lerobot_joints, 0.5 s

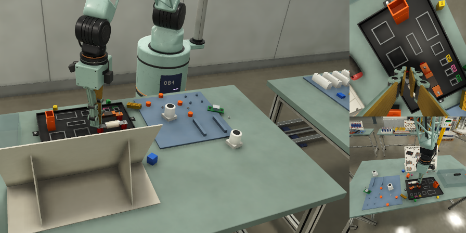R joints 41 37 103 0 39 85, 606 -505 856, 1 0 -100, -80 60 -1, 9. Torso joints 5. Base. Camera 1671 -719 1617, -74 37 -56, 38 92 10
{"j1.pos": 41.4, "j2.pos": 36.9, "j3.pos": 103.1, "j4.pos": 0.3, "j5.pos": 39.3, "j6.pos": 85.3, "grip.pos": 5, "t1.pos": 5.0, "forward.pos": 0.0, "left.pos": 0.0, "turn_left.pos": 0.0}

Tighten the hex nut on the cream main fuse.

{"j1.pos": 41.2, "j2.pos": 36.9, "j3.pos": 103.1, "j4.pos": -0.1, "j5.pos": 40.0, "j6.pos": 99.4, "grip.pos": 14, "t1.pos": 5.0, "forward.pos": 0.0, "left.pos": 0.0, "turn_left.pos": 0.0}
